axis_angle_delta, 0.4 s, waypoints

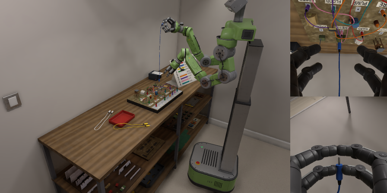R 580 52 688, 67 66 34, 14 -56 82, 0, tips 18 -7 129, 18 4 129, -18 12 130, -18 -11 130. L 529 14 253, 56 -12 -82, 20 98 0, 59, tips 18 38 146, 18 -38 147, -18 -37 147, -18 38 147. Base. Camera 45 1688 921, 35 -81 -47, -92 -39 0

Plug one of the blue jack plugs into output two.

right position: 0.0 0.0 0.0; thumb: 0.0 0.6 -0.4; index: 0.0 -1.0 -0.7; middle: 0.0 -1.1 -0.6; ring: 0.0 1.1 -0.7
left position: 2.2 -0.4 -1.3; rotation: -0.07 -1.00 0.00 1.1; gripper: 4.5; thumb: 0.0 -0.9 0.0; index: 0.0 1.0 0.0; middle: 0.0 1.0 0.0; ring: 0.0 -0.9 0.0
base: 0.0 0.0 0.0
